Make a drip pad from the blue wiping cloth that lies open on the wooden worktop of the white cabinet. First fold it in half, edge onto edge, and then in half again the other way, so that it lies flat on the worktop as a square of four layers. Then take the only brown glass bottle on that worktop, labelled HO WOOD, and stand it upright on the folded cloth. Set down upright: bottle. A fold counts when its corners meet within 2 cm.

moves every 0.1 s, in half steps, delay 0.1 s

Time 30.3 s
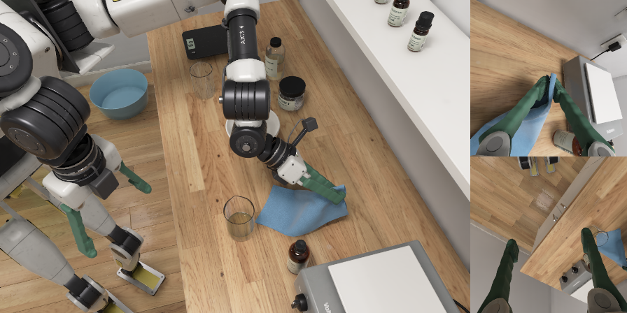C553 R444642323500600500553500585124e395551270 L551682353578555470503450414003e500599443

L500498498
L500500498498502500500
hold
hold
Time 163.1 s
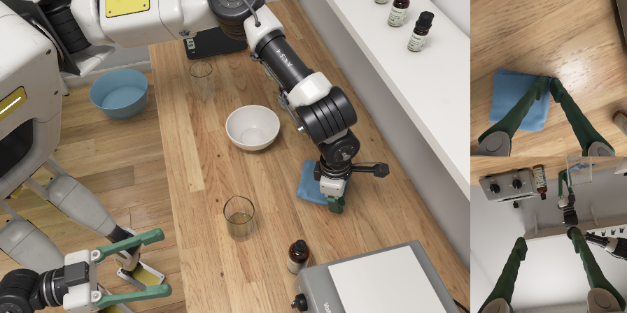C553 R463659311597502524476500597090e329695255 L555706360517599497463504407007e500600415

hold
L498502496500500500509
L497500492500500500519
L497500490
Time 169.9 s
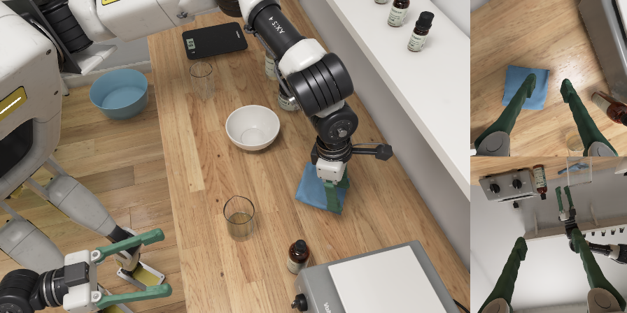C553 R463659311597502524476500597090e329695255 L552686356521598492457501409050e499589422

L465444468489516489500e490466537
L456444461487518487500
L446448457485522485500
L439464448480528478500
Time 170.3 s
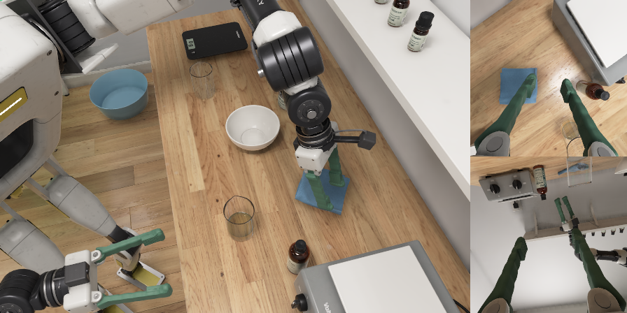C553 R463660311597502524476500597090e329695255 L544673349529594480446498416050e497582431

L435484443476534476500
L435492441476536476500e502520542
L439496444476532476500e502522536
L448498457480526480500e503524528
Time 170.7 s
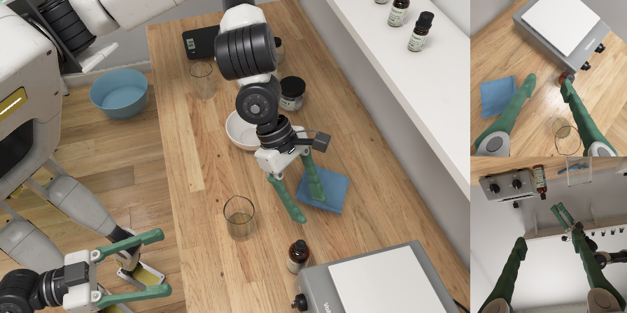C553 R463659311597502524476500597090e329695255 L528667335538581455425499434050e497584442

L463498472485518486500e502518520
L481498486492510495500e501510510
hold
hold
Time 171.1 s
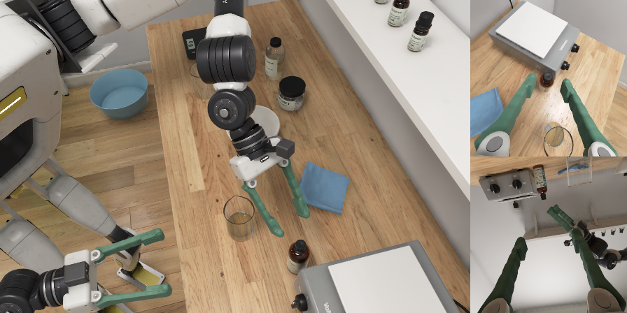C553 R463660311597502524476500597090e329695255 L522667330539573444418500443050e497587444

L500502500
hold
hold
L505510492
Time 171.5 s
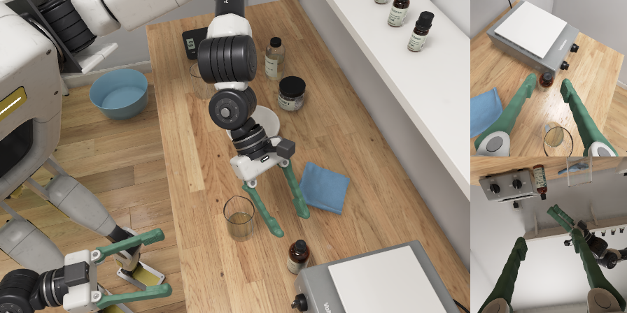C553 R463659311597502524476500597090e329695255 L522667330539573444418500443050e497587444

L512522485
L516534477
L518542476
L518540476
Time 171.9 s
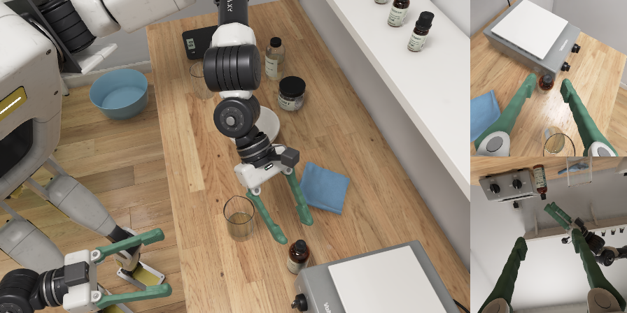C553 R463660311597502524476500597090e329695255 L524672326539574444418500443050e499591440

L514532477
L510524481
L509518487
L507512495
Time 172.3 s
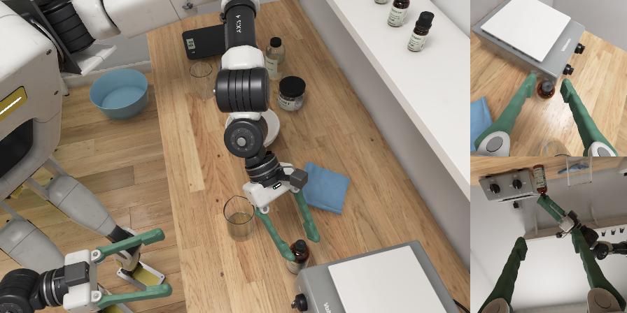C553 R463659311597502524476500597090e329695255 L527679322539573444418500443050e500594436

hold
hold
L500498500500500500460
L500500500500500500460
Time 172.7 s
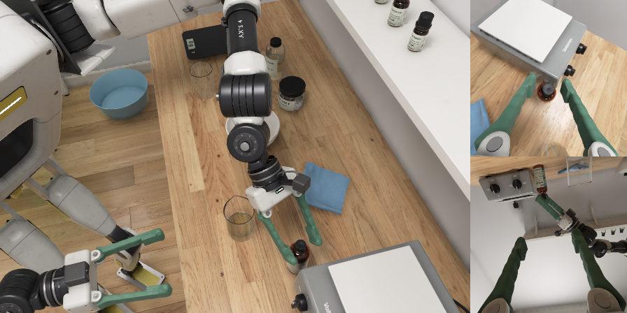C553 R463659311597502524476500597090e329695255 L528680321539573444418500443050e500595435

L500500500500500500460
L500500500500500500460
hold
hold
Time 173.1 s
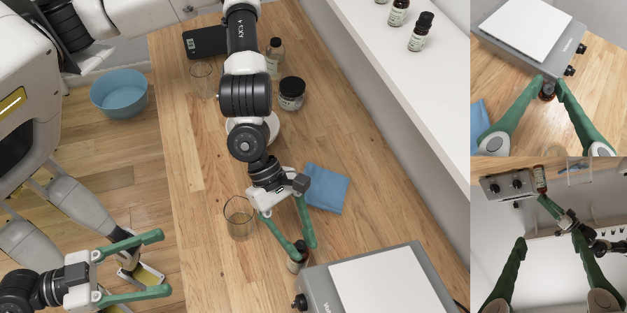C553 R463660311597502524476500597090e329695255 L528680321539573444418500443024e500596435

hold
hold
L498480502
L499460506500498500500e496472504
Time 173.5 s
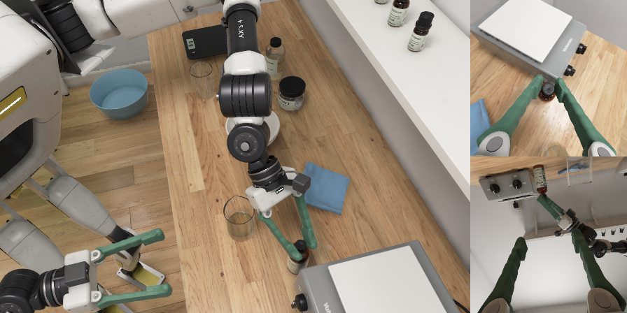C553 R463660311597502524476500597090e329695255 L528680321539573444418500443023e500596435

L508448519500492500500e491462513
L517446536500486500500
L529460555500480500500
L537476570500476500500
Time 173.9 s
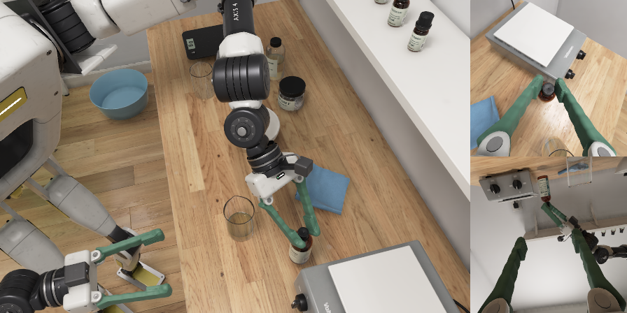C553 R463660311597502524476500597090e329695255 L530670325542573446421500438023e499589438

L544494583500474500500
L544500589500472500500e492498543
L542502588502472500500e490496541
L538502584502472500500e491498535
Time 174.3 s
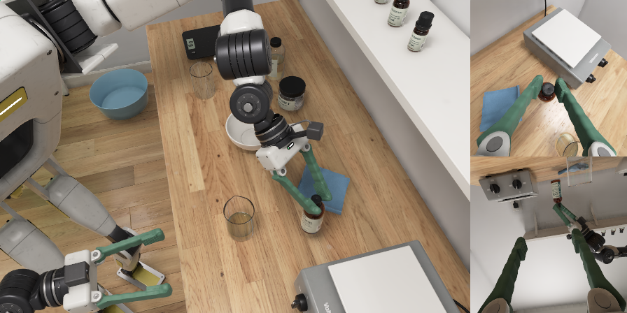C553 R463660311597502524476500597090e329695255 L539668343552573455435499424023e497588449

L538506584502472500500e491502535
L540506582500472498500e491504533
L539512574500474498500e493506525
L532520563502478500500
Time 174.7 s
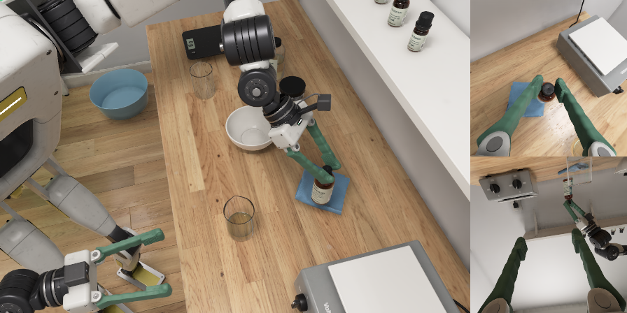C553 R463660311597502524476500597090e329695255 L548669364561573468454499411023e494590459

L521526548502484500500
L511532533500490500500
L506528517500494500500
L503524506
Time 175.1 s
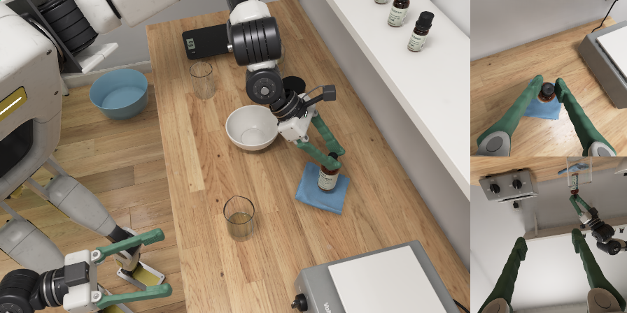C553 R463660311597502524476500597090e329695255 L553675373564573475464500407023e494593462

L500512500
hold
hold
hold
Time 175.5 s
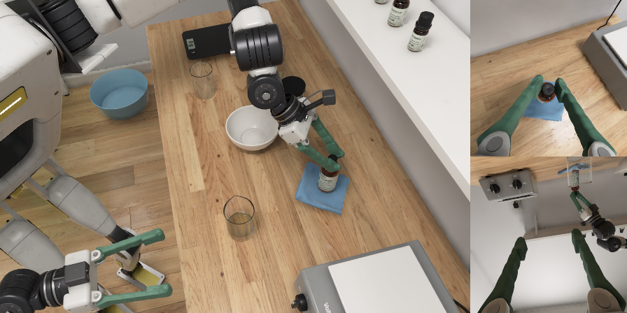C553 R463660311597502524476500597090e329695255 L553677374564573476465500406023e494594461

hold
L500502500
L500504500
L500506500
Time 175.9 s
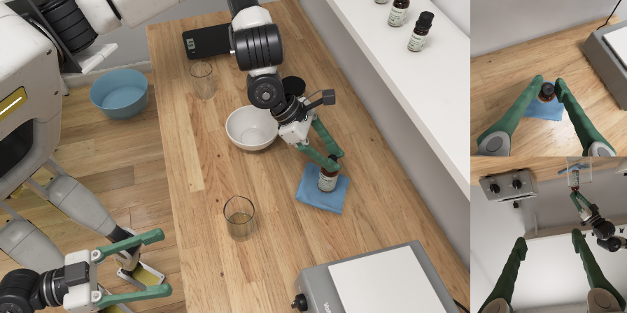C553 R463660311597502524476500597090e329695255 L553678374564573476465500406023e494594461

L500506502
L498508502
L498508500
L500508500
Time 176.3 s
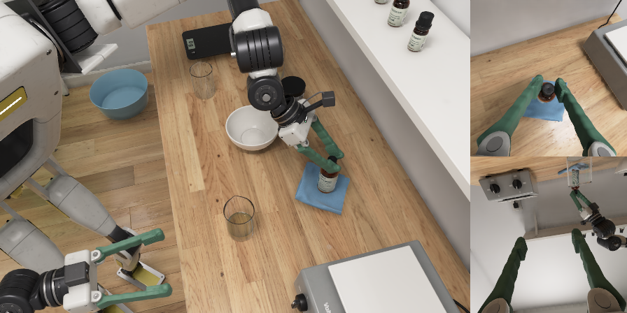C553 R463660311597502524476500597090e329695255 L553679374564573476465500406023e494595461

L500498500
hold
hold
L500500500
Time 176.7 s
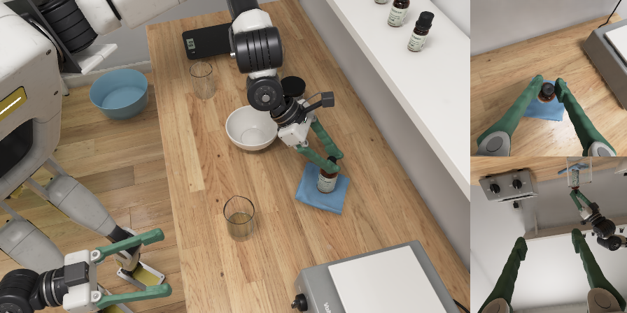C553 R463660311597502524476500597090e329695255 L553679374564573476465500406023e494595461

hold
hold
L500502500500500500532
hold
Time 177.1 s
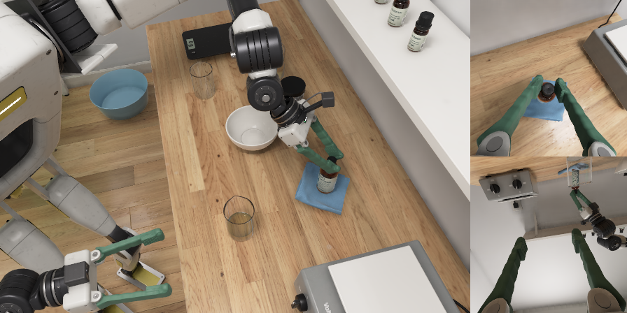C553 R463659311597502524476500597090e329695255 L553679374564573476465500406023e494595461

L500500500
hold
hold
hold
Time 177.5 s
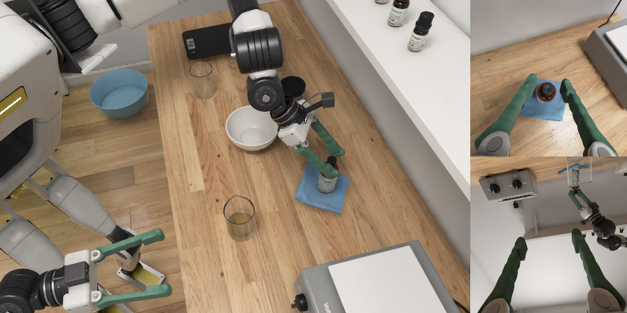C553 R463659311597502524476500597090e329695255 L553679374564573476465500406055e494595461

L500498500
L492486503
L483472506
L473458509
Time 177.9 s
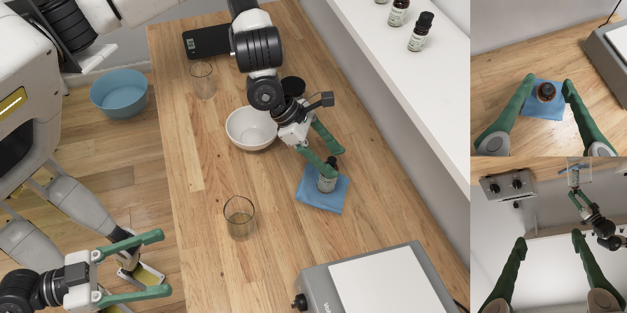C553 R463660311597502524476500597090e329695255 L552677374564573476465500406055e494594463

L467448513
L467442513
L469442511e487466509
L471442511e485462511
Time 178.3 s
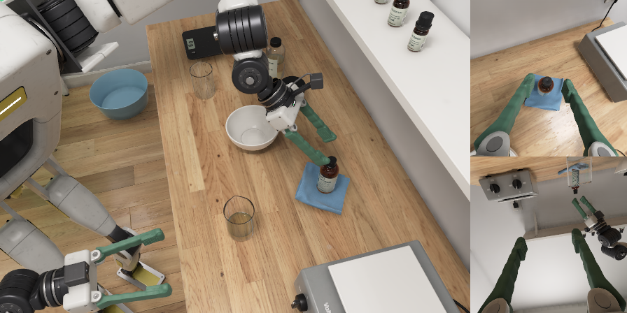C553 R463659311597502524476500597090e329695255 L545666377564573475464500407055e491588466

L471438511
L471436511
L473436511
L479446510
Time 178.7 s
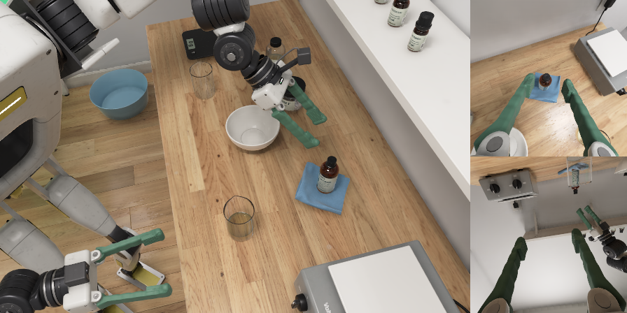C553 R463659311597502524476500597090e329695255 L538652379564573475464499407055e487581469

L485458509
L493478505
hold
hold
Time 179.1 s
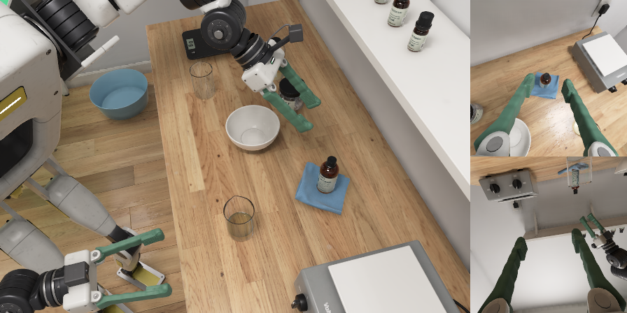C553 R463660311597502524476500597090e329695255 L535644381564573476465500406055e486579470

hold
hold
hold
hold
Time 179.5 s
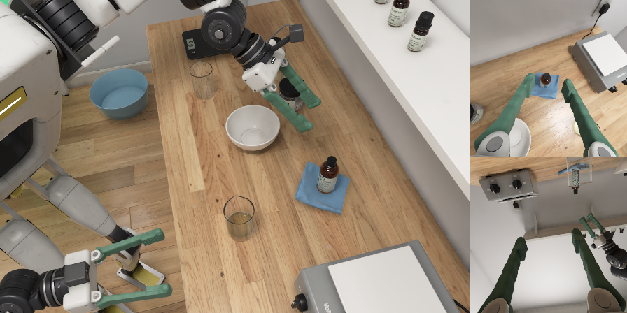C553 R463660311597502524476500597090e329695255 L535644381564573476465500406055e486579470

hold
hold
hold
hold
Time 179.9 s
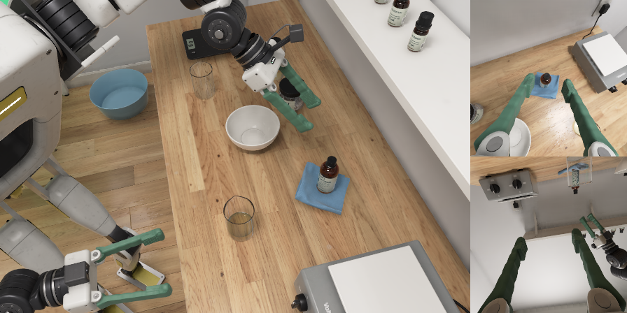C553 R463659311597502524476500597090e329695255 L535644381564573476465500406055e486579470

hold
hold
hold
hold
